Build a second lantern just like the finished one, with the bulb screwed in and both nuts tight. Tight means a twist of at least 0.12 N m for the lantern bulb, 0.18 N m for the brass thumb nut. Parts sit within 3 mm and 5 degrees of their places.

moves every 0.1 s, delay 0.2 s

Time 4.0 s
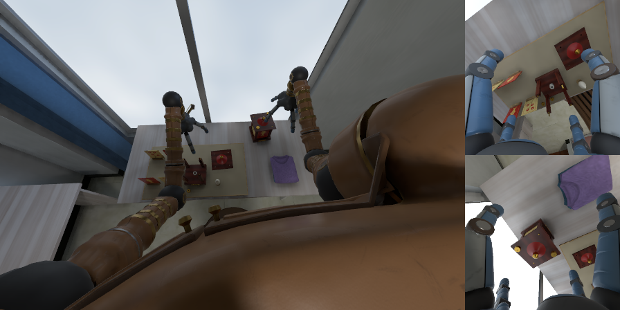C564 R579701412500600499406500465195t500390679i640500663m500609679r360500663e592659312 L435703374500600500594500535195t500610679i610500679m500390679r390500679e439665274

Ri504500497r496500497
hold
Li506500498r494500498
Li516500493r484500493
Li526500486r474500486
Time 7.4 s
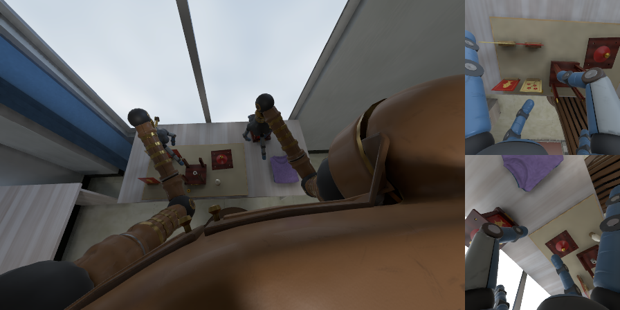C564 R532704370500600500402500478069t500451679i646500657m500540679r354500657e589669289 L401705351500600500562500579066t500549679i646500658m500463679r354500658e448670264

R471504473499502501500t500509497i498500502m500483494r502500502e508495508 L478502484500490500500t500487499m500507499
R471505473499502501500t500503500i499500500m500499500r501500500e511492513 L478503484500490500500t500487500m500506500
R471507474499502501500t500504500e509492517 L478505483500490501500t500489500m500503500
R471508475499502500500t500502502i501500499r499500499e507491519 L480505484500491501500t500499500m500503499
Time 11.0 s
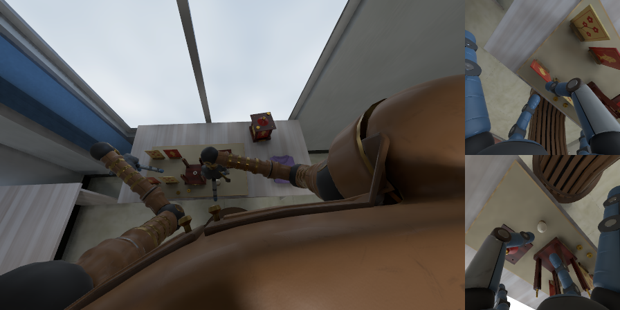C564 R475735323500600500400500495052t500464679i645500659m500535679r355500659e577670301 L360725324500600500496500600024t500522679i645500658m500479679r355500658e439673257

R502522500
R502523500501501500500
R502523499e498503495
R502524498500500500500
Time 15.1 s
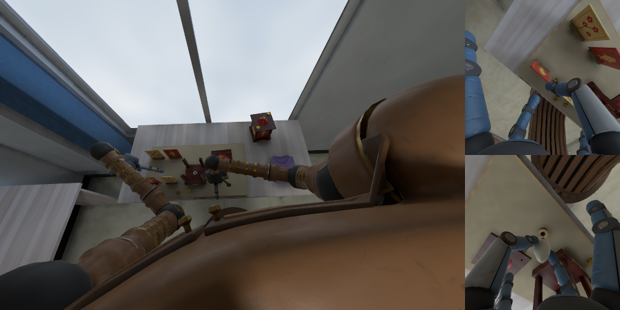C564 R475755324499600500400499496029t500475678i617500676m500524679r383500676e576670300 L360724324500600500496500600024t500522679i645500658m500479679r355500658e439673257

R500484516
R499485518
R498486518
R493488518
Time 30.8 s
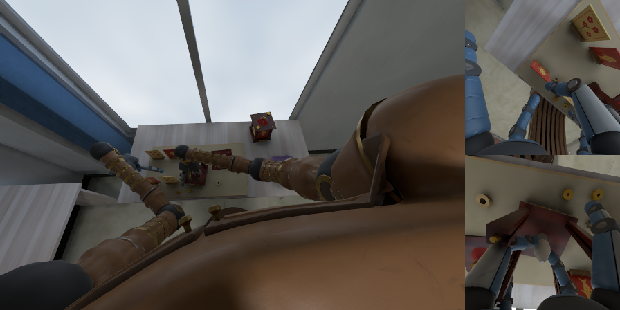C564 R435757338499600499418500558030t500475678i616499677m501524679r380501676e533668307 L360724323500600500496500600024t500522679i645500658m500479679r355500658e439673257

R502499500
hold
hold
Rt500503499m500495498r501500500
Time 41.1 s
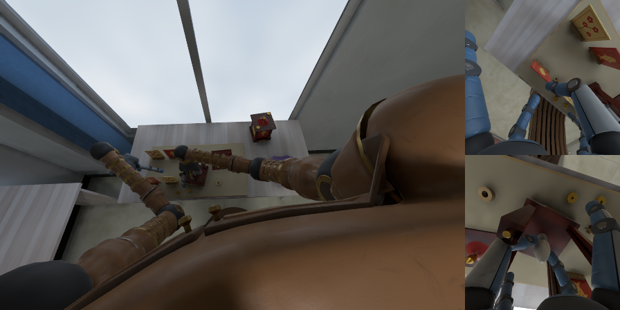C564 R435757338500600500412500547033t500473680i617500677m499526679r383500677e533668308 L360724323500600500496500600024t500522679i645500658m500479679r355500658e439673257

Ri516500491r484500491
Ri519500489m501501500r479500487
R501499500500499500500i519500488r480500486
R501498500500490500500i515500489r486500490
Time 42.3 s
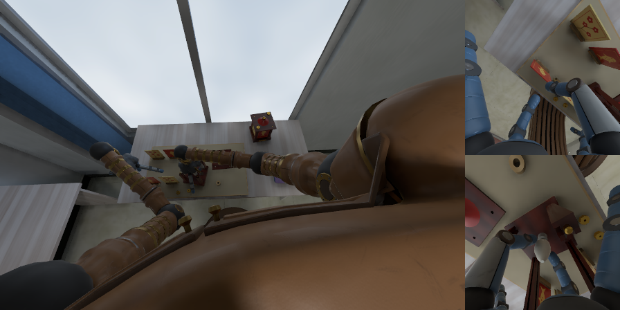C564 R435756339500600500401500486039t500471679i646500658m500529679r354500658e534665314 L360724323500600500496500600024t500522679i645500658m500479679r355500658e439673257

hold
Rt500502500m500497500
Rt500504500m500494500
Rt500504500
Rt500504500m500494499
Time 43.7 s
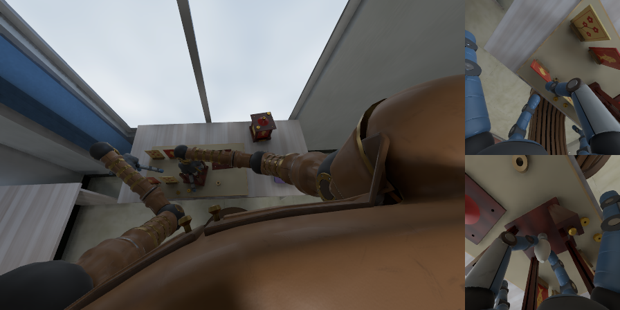C564 R435756338500600500401500486030t500475678i634500666m500524679r364500666e534665314 L360724323500600500496500600024t500522679i645500658m500479679r355500658e439673257

R501498499500519500500i493500504m499491496r508500505
R501498499500523500500i493500504r508500505e496500496
R501499499500524500500i493500504r509500505
R501499499500524500500
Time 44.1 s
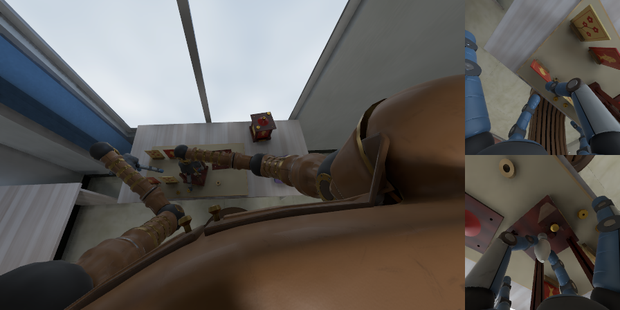C564 R435757338500600500401500513030t500475679i624500672m500524679r375500673e534666311 L360724323500600500496500600024t500522679i645500658m500479679r355500658e439673257

R501499499500521500500t500506497i494500503
R501500499500517501500i495500503r503500501
R501500499500510501500
hold
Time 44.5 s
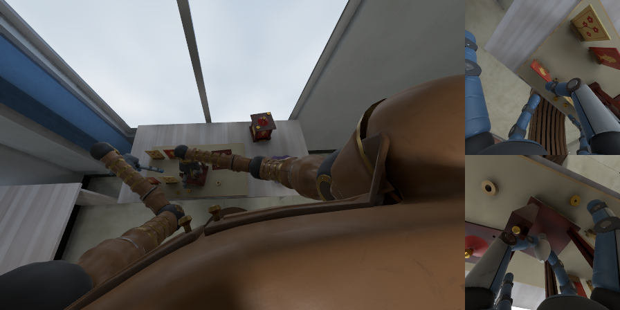C564 R435757339500600500409500541029t500475679i619500675m500524679r381500676e533667309 L360724323500600500496500600024t500522679i645500658m500479679r355500658e439673257

Rr502500500
hold
Rt500504498m500493497r501500500
Rt500502499m500497499r499500500
Rt500499500m500501500
Rt500499500r499500500
Rt500498500m500502500
Rt500498500m500503500
Rt500497500m500503500
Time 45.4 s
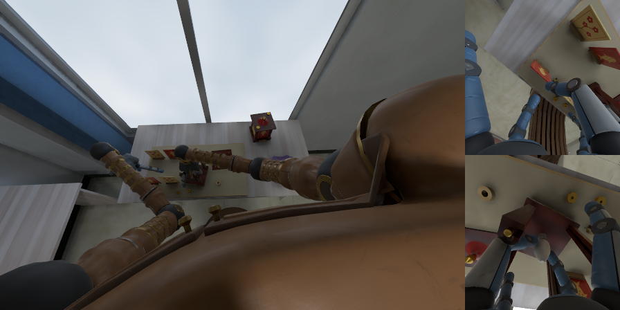C564 R435757338499600500411499546033t500473679i616500677m500526679r384500677e533668308 L360724324500600500496500600024t500522679i645500658m500479679r355500658e439673257

Rt500498500i509500496m500504500r492500496
Ri517500491r481500490
Ri521500487r480500488
R501499500501499500500i519500487r484500489
R501498500501491500500i513500490r489500491
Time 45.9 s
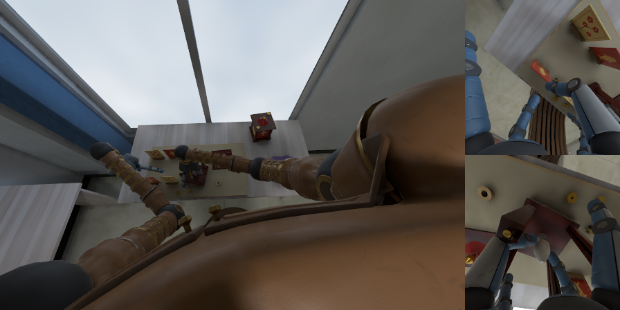C564 R435757338499600500411499546040t500470679i627500672m500529679r371500671e533668308 L360724324500600500496500600024t500522679i645500658m500479679r355500658e439673257

R501498500500481500500i509500493r488500490
R501499499500473500500i505500496
R501499499500470500500i503500497r495500496e500493516
R501499500500471500500r498500498
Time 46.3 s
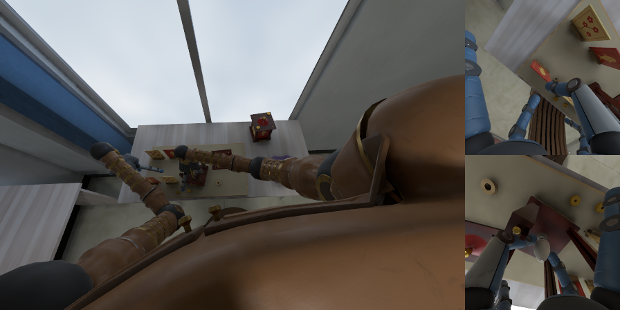C564 R434757338499600500404499528040t500470679i644500660m500530679r358500661e534667310 L360724324500600500496500600024t500522679i645500658m500479679r355500658e439673257

R502500500500475500500i502500498r499500499
R502499499500485500500i505500496
R501499499i505500496
Ri503500497
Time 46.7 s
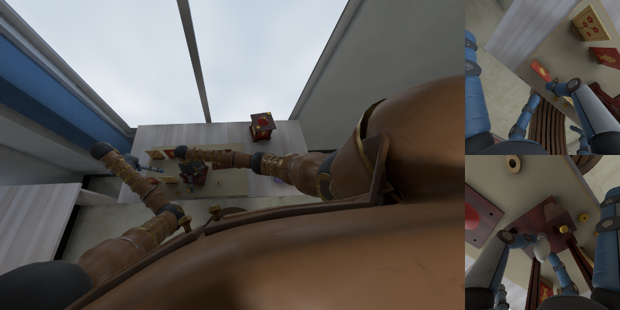C564 R434757339499600500401499490040t500470679i642500661m500530679r355500658e534665314 L360724323500600500496500600024t500522679i645500658m500479679r355500658e439673257

hold
Rt500502500m500497500
Rt500505500m500494500
R502499499500501500500
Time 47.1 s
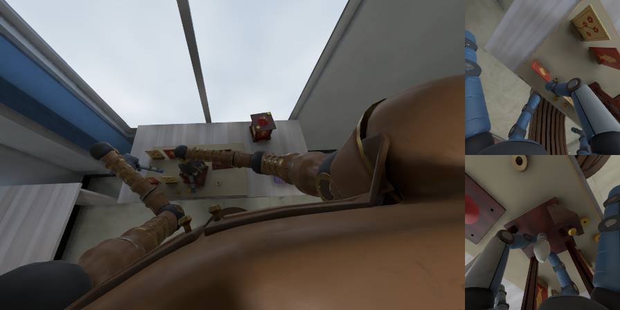C564 R434757338499600500401500486040t500470679i644500659m500530679r354500658e534665315 L360724323500600500496500600024t500522679i645500658m500479679r355500658e439673257

R502499499500502500500t500505500m500495499
R501499499500504500500t500502499i502500498m500497498r501500501
R501499499500510500500t500504497i499500500m500492496r504500503
R501499499500517500500t500507496i495500504m500489494r507500506
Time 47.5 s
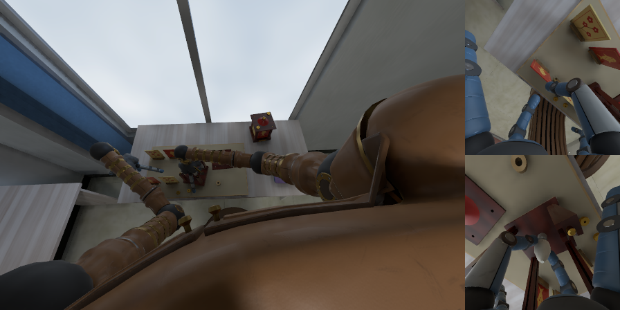C564 R435757338500600500401500487032t500474679i643500660m500525679r354500658e534665314 L360724323500600500496500600024t500522679i645500658m500479679r355500658e439673257

R501500499500522500500t500507496i493500506r508500506
R501500499500524500500t500508497i494500505m500489495r508500506
R501499499500523500500i495500503r508500506
R501499499500521501500i495500503r508500505
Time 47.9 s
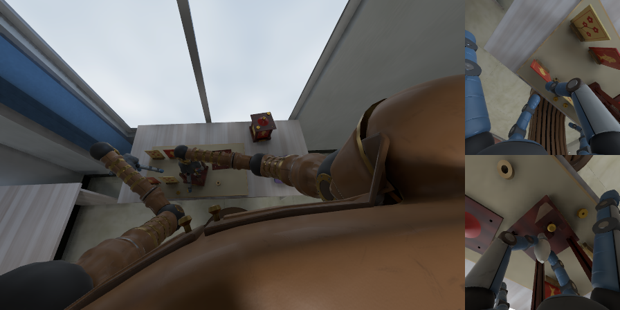C564 R435757338500600500401500511029t500475678i636500666m500523678r360500663e534666311 L360724323500600500496500600024t500522679i645500658m500479679r355500658e439673257

R501500499500518501500r508500505
R501500499500514500500t500507496r508500505
R501500499501507500500i504500497r508500505
R501499499501502500500r509500505
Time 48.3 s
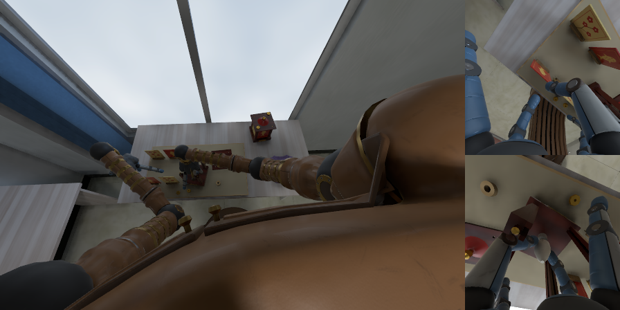C564 R435757339499600500409500542029t500475679i625500673m500524678r370500670e533668308 L360724323500600500496500600024t500522679i645500658m500479679r355500658e439673257

R501499499
hold
Rt500506497i506500497m500492496r503500501
Rt500502499i502500499m500497499r499500500
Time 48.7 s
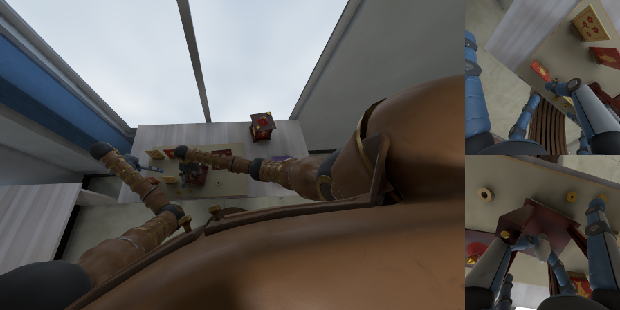C564 R435757339500600500412500548029t500475678i623500675m500524678r380500675e533668307 L360724323500600500496500600024t500522679i645500658m500479679r355500658e439673257

R500499499500498500500t500499500i499500500m500501500r498500499
R500499499500489500500t500499500i497500502m500501500e500496509
R500499499500480500500t500498500m500502500
R501499499500473500500i497500502
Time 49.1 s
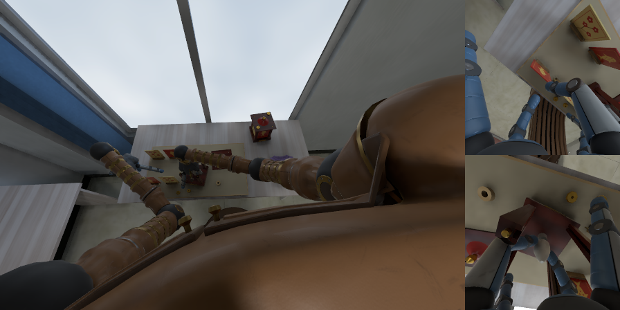C564 R434757338500600500411500545032t500473679i624500674m499524679r380500675e533668307 L360724323500600500496500600024t500522679i645500658m500479679r355500658e439673257

R502499500500468500500i504500498m500503500r495500497
R502499500500469500500
R502499500499474500500r496500498
R502499500499485500500i507500495r494500496
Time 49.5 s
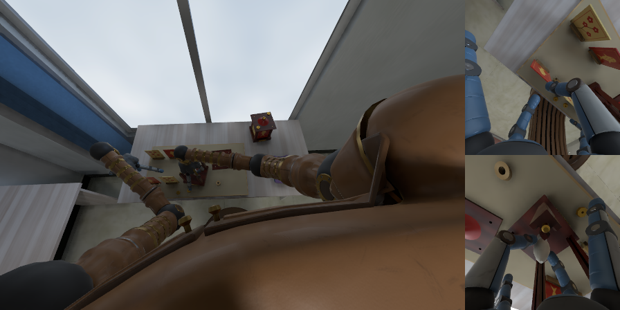C564 R434757338500600500400500503035t500472679i624500675m499527678r377500674e534666312 L360724324500600500496500600024t500522679i645500658m500479679r355500658e439673257

R502499500500495500500i509500494r492500495
R501499499i511500492r487500491
Ri516500488r488500492
Rt500502500i515500488m501498500r486500490
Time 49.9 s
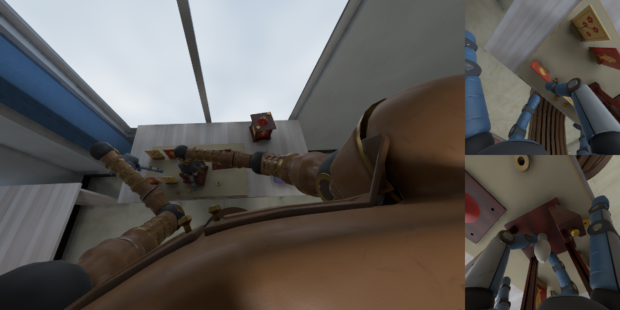C564 R435757338500600500401500484037t500472679i629500671m499528679r370500669e534665314 L360724323500600500496500600024t500522679i645500658m500479679r355500658e439673257

Rt500504500m501496500
R501499499500501500500t500504500
R501499499500502501500t500501500m500499500
R501499500500504501500t500503498i499500500m500496498r501500501
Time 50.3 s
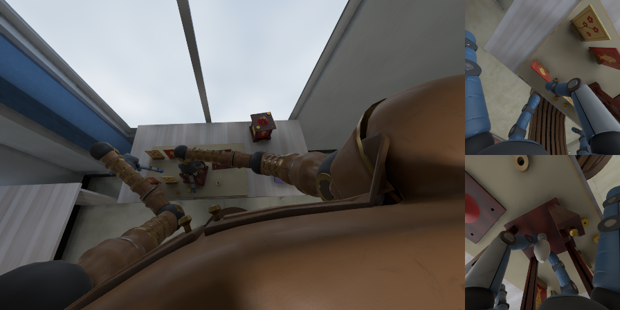C564 R435757338500600500401500484033t500474679i644500659m500526679r355500659e534665314 L360724323500600500496500600024t500522679i645500658m500479679r355500658e439673257

R501499500500510500500t500506496i495500504m500492495r505500505e498499501
R501500499500518500500t500507496i492500506m500490494r507500506
R501499500500523500500i492500506m499491495r509500508
R501499499500524500500t500507497i492500506m499491496r509500507
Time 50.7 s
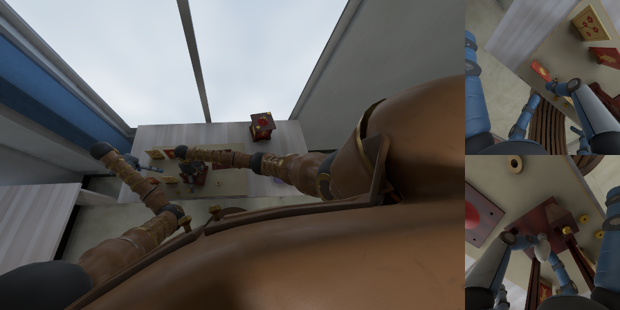C564 R434757339500600500400500496030t500474678i642500661m501524678r357500660e534665313 L360724323500600500496500600024t500522679i645500658m500479679r355500658e439673257

R501499500500524500500i492500506r507500505
R501499499500522500500i492500505r506500504
R501499499500518500500i492500505
R500499499501514501500i492500505r504500503
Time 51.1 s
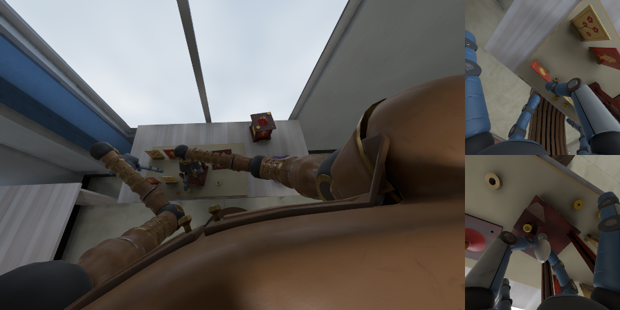C564 R435757339500600500405500532030t500475678i633500668m500524677r368500669e533667310 L360724323500600500496500600024t500522679i645500658m500479679r355500658e439673257

R500499499501508501500i492500505r505500503
Ri491500505r504500502
Rr501500500
Rr502500501
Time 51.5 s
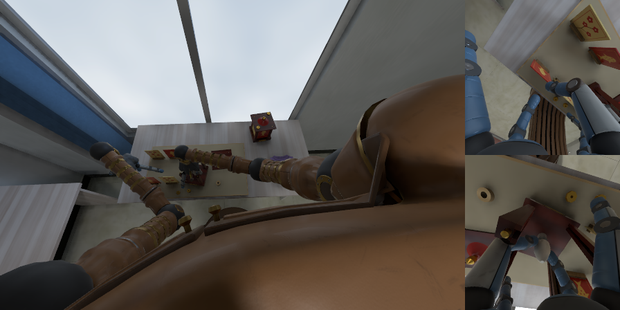C564 R434757339499600500413499549029t500475678i623500674m500524678r373500672e533668307 L360724324500600500496500600024t500522679i645500658m500479679r355500658e439673257

Rt500506498i498500501m500493497r503500502
R501499499500499500500t500502499i501500500m500497499r502500501
R501499499500498500500t500499500i502500499m500501500r499500500
R502500499500490500500m500501500e500496508
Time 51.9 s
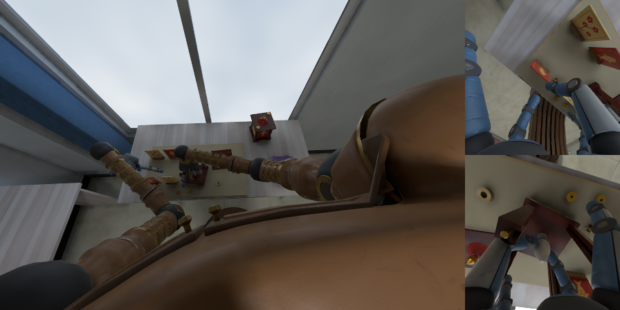C564 R434757339499600500412499548030t500474679i618500676m500524678r376500674e533668307 L360724324500600500496500600024t500522679i645500658m500479679r355500658e439673257

R502500499500480500500t500499500m500501500
R501499500500472500500r500500499
R501498500500468500500r501500500
R502498500500469500500r499500499
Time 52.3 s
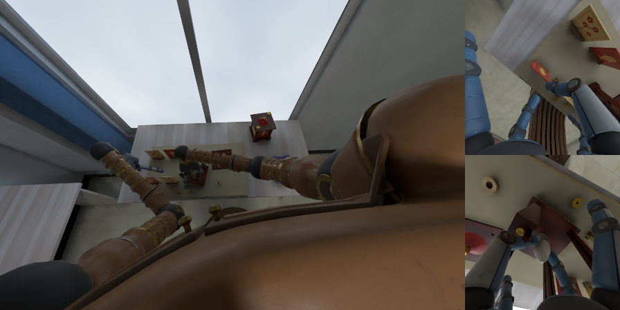C564 R435757338500600500403500522033t500473679i620500675m499526678r375500673e534667310 L360724324500600500496500600024t500522679i645500658m500479679r355500658e439673257

R502499499500474500500r499500500
R501499500500484500500
R501499499
Rm501500499r500500499
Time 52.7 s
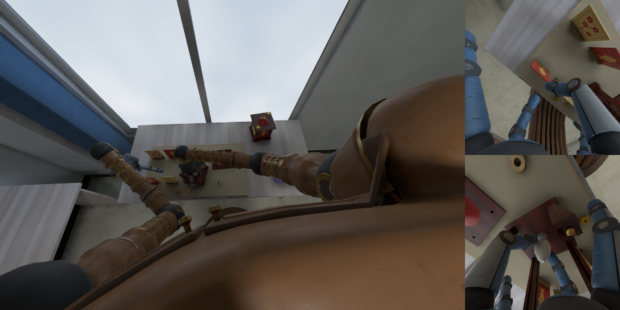C564 R435757339500600500401500486034t500473679i620500675m499526678r373500672e534665313 L360724323500600500496500600024t500522679i645500658m500479679r355500658e439673257

Rr498500498
Rt500502500i526500482m501499501r480500484
Rt500505500m500498501
R501499499500501500500
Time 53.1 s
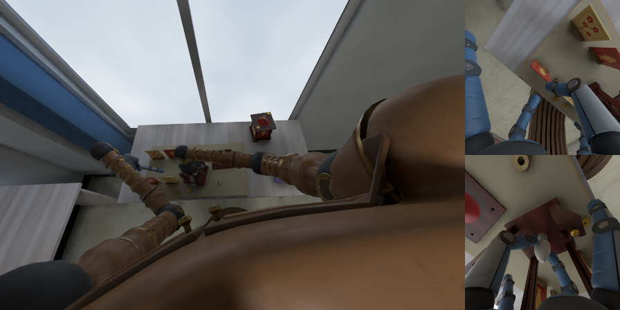C564 R435757338500600500401500484034t500473679i621500675m500526677r377500675e534665314 L360724323500600500496500600024t500522679i645500658m500479679r355500658e439673257

R501499499500502500500t500501499i507500494m500498499r489500491
R501500500500504500500t500504497i498500502m500494496r495500496
R501500500500510500500t500507495i492500506m500490494r501500501
R501500499500518500500t500507496m499490495r507500505e498501498
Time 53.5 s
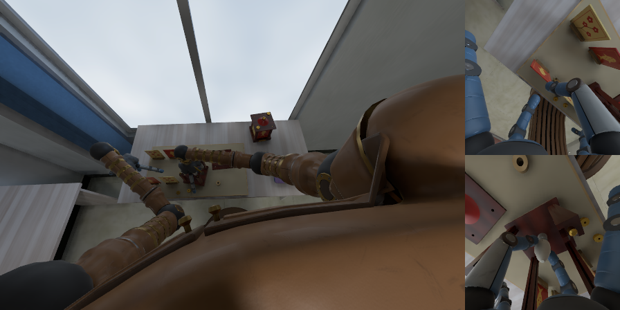C564 R435757339500600500401500487031t500474679i645500658m501525678r358500661e534665314 L360724323500600500496500600024t500522679i645500658m500479679r355500658e439673257

R501500499500523501500t500507497i492500506r510500507
R501499499500525501500i492500506r508500506
R501499499500524500500i492500505r508500505
R501500499500521500500i492500505r508500505
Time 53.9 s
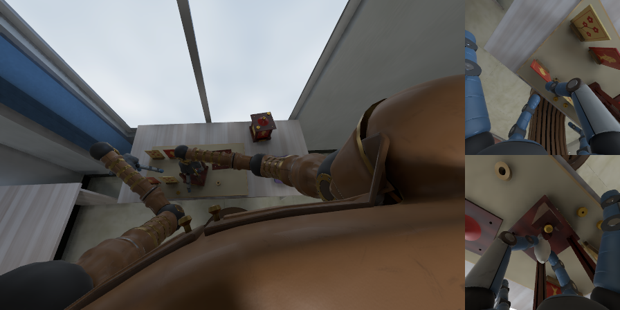C564 R435757338499600500401499515029t500475678i636500665m500524678r366500667e534666312 L360724323500600500496500600024t500522679i645500658m500479679r355500658e439673257

R501500500500518500500i492500505r507500505
R501499500500514500500i492500505r508500504
R501499499501508500500i491500505r505500503
Ri492500504r500500499
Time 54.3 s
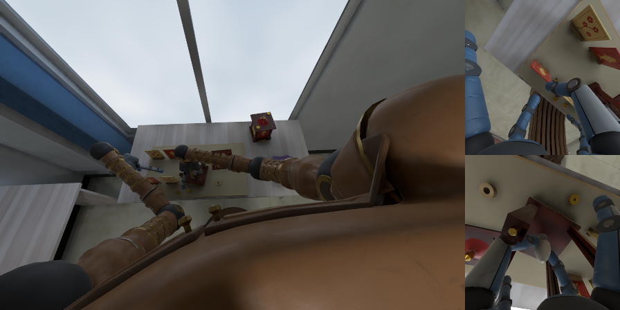C564 R435757339500600500410500544029t500475678i626500671m501524678r373500672e533668308 L360724324500600500496500600024t500522679i645500658m500479679r355500658e439673257

Ri494500503r502500501
hold
Rt500506498i498500501m500492497
R501499500500499501500t500502499i501500500m500497499r499500500
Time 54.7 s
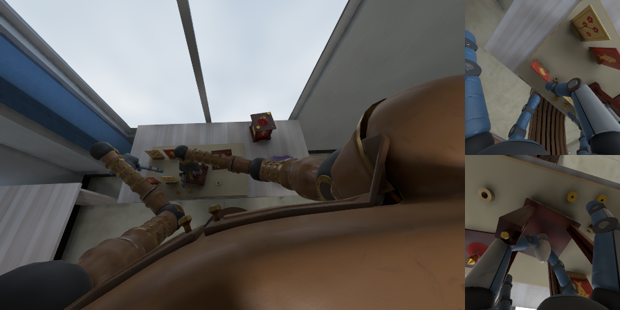C564 R435757339500600500412500548029t500475678i617500676m500524678r379500675e533668307 L360724324500600500496500600024t500522679i645500658m500479679r355500658e439673257

R501499500500498501500t500499500i502500499m500501500r497500498
R501499500500490500500t500499500
R501499500500480500500t500499500m500502500r499500499
R501499500500472500500e500493514
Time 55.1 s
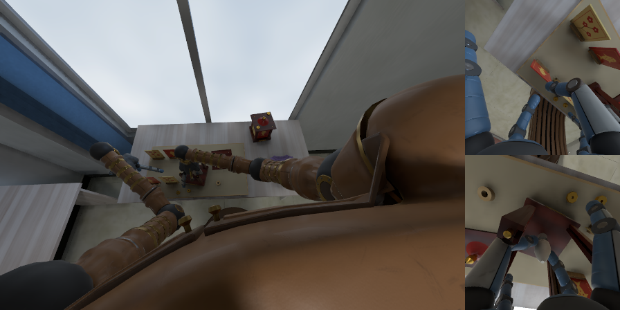C564 R435757339499600500411499545032t500474679i618500676m500525678r378500675e533668307 L360724324500600500496500600024t500522679i645500658m500479679r355500658e439673257

R501499499500468500500
R501499500500470500500t500500499
R501499499500474500500
R501499500500484500500m500500499
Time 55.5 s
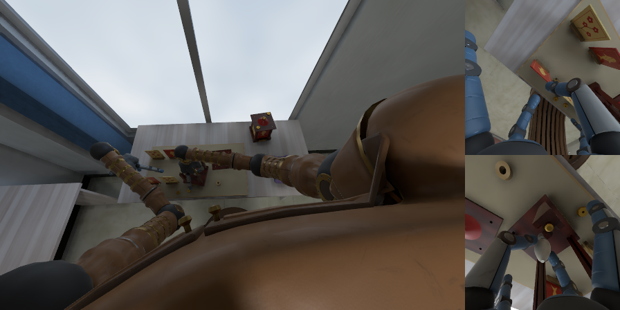C564 R435757338499600500400499503034t500473679i619500676m500527678r377500674e534666312 L360724324500600500496500600024t500522679i645500658m500479679r355500658e439673257

hold
hold
hold
Rt500500501i527500482m500501502r477500484
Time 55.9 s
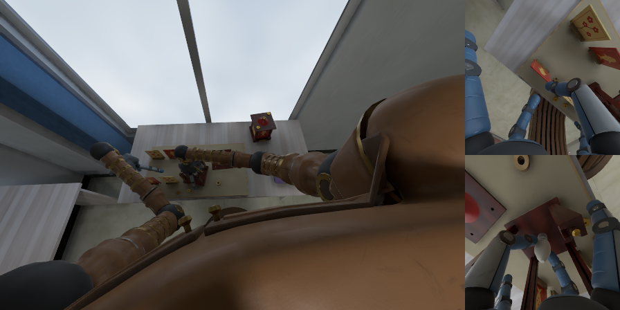C564 R434757339500600500401500484034t500473678i619500676m500527677r377500674e534665314 L360724323500600500496500600024t500522679i645500658m500479679r355500658e439673257

R501499499500501500500t500503501m500498502
R501499499500502500500
R501499499500504500500t500501500m500498500
R501499499500511500500t500503498i501500499m500496497r499500499
R501499499500518500500t500506496i494500505m500492495r503500503
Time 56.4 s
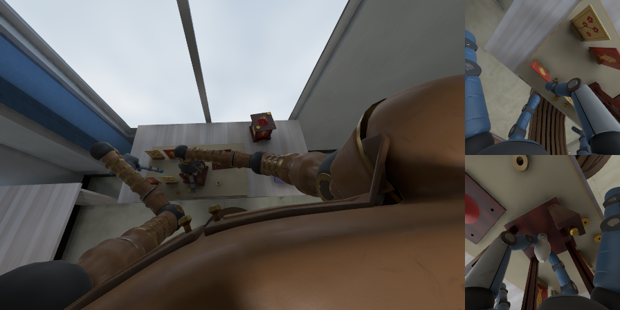C564 R434757339500600500401500486033t500474679i643500660m500526679r356500659e534665314 L360724323500600500496500600024t500522679i645500658m500479679r355500658e439673257

R501499499500523501500t500508495i492500506m500490494r508500507
R501499499500525501500t500507496i492500506r508500507e498502495
R501499499500524500500t500508497i492500506m499491496r510500508
R500499500500521500500i492500505r509500506
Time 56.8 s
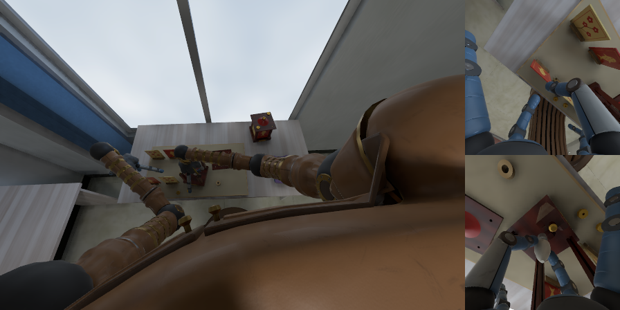C564 R435757339499600500401500511030t500475678i641500662m500524678r357500661e534666311 L360724323500600500496500600024t500522679i645500658m500479679r355500658e439673257

R500499500500517500500i492500505r507500505
R501499500501514500500i492500505m501491496r504500503
Ri492500505r506500504
R500499500500502501500i492500505m500491496r504500502
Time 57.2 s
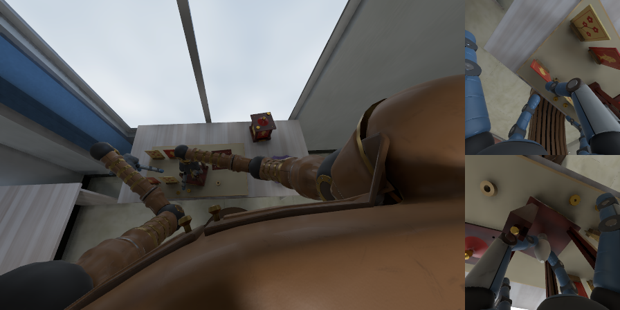C564 R434757339500600499409500542030t500475679i631500669m500524678r369500670e533667309 L360724323500600500496500600024t500522679i645500658m500479679r355500658e439673257

Ri491500504r501500500
Ri492500504r501500500
Rt500506497i496500502m500494497r502500501
R501499499500499500500t500502499i502500499m500498499r502500501
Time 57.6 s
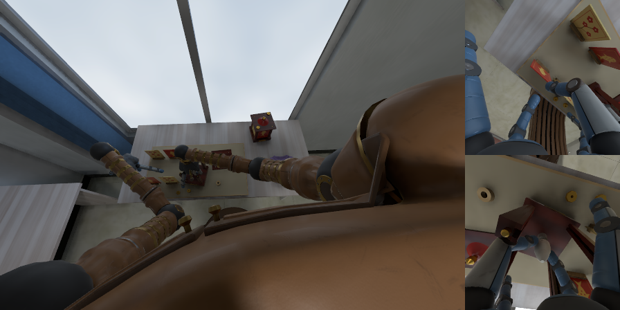C564 R434757339499600500412500548029t500475679i620500675m500524678r373500672e533668308 L360724324500600500496500600024t500522679i645500658m500479679r355500658e439673257

R501499499500497500500t500499500i505500498m500501500r500500501
R501499499501489500500t500499500m500501500
R501499499501479500500t500498500m500502500
R501499499500471500500
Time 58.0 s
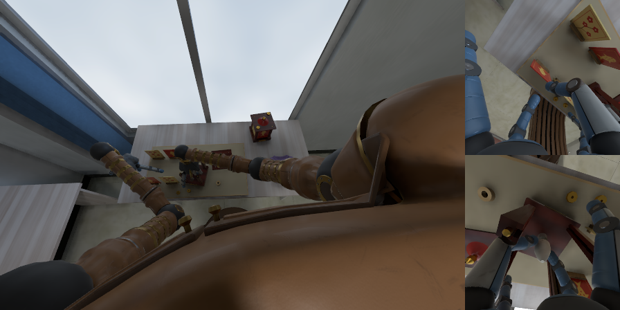C564 R435757339500600500412500547031t500474679i620500675m500525678r374500673e533668308 L360725324500600500496500600024t500522679i645500658m500479679r355500658e439673257

R502498499500468500500e502494515
R502498500500470500500
R501499499500475500500i507500496r495500496
R501499499500485500500i515500491m500501501r494500495
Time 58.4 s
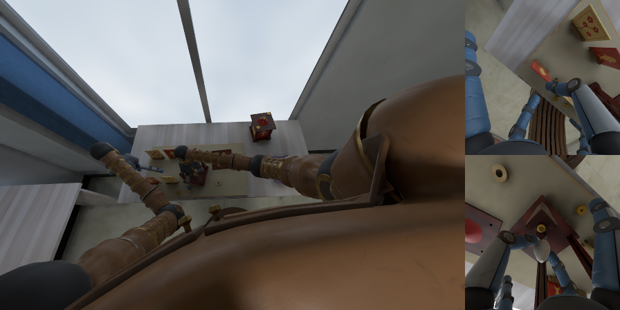C564 R435757339500600501400500508035t500472679i623500674m500526678r374500673e534666312 L360724324500600500496500600024t500522679i645500658m500479679r355500658e439673257

Rt500499500i516500489m500502501r486500489
Ri514500490r487500490
Ri509500492r487500490
Rt500503500i508500493m500497500r491500493
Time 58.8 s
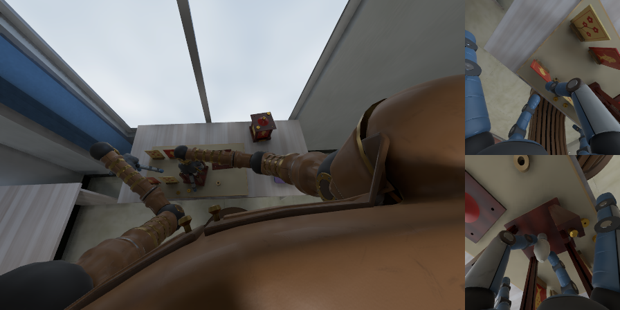C564 R435757338500600500401500483037t500471679i636500665m500528679r365500666e534665314 L360724323500600500496500600024t500522679i645500658m500479679r355500658e439673257

Rt500505500m500495500r495500496
R501499500500501500500t500505500
R501500500500503500500t500502498i504500496m500497498r501500501
R501500500500505500500t500505497i501500499m500493496r505500504
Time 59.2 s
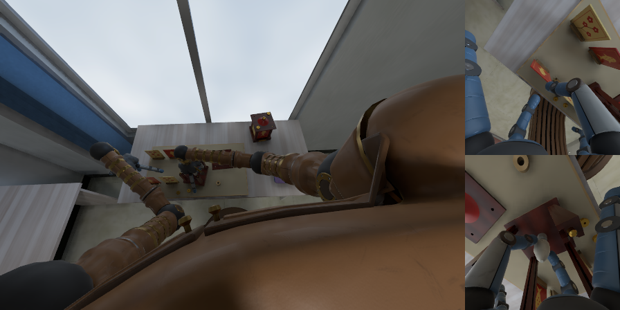C564 R435757338500600500401500484032t500474679i642500661m500525679r354500658e534665314 L360724323500600500496500600024t500522679i645500658m500479679r355500658e439673257

R501500500500511500500t500508495i497500503m499489494r507500506
R501499499500518501500t500507496i494500505m499490495r508500506
R501499499500523501500t500508496i493500505m498490495r508500506
R501499500500524500500i493500505r508500506
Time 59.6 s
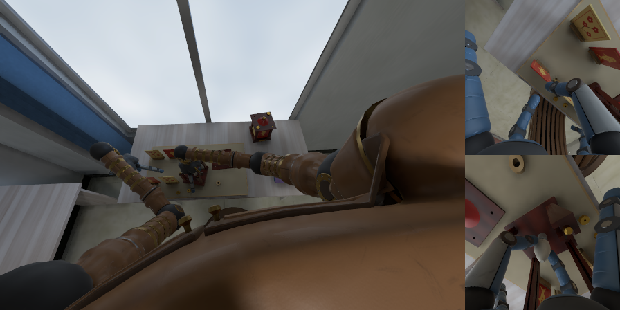C564 R435757338500600500400500497030t500475678i639500664m501524678r359500662e534666312 L360724323500600500496500600024t500522679i645500658m500479679r355500658e439673257

R501499500500523500500i494500504r508500505
R501499500500522500500t500507497i493500504r508500505
R501499500500518500500i493500504r508500505
R501500499500513500500i493500504r508500505
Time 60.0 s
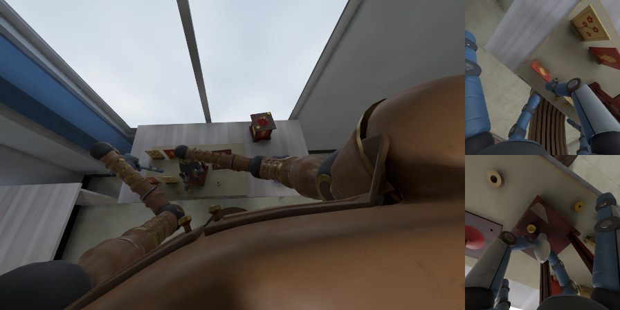C564 R435757338500600500404500529030t500475678i632500669m500524678r367500668e533667309 L360724323500600500496500600024t500522679i645500658m500479679r355500658e439673257

R501499499501507500500i493500504r509500505
hold
Ri495500502r505500503
R501499500500500501500r505500502
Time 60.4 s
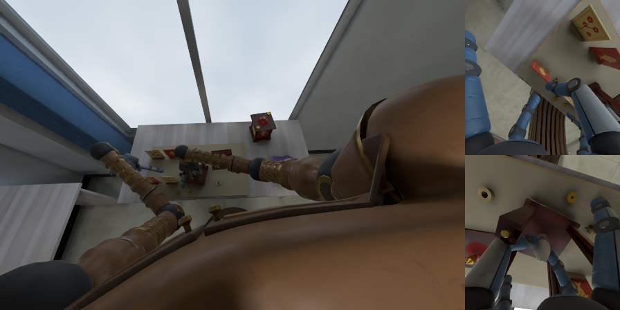C564 R435757339500600500412500548030t500475678i624500673m500524678r377500674e533668307 L360724324500600500496500600024t500522679i645500658m500479679r355500658e439673257

Ri497500501
Rt500506498i498500501m499493497r501500500
Rt500502499i500500501m500498499r498500499
R501499499500497500500t500499500i501500500m500501500r497500499e499497507
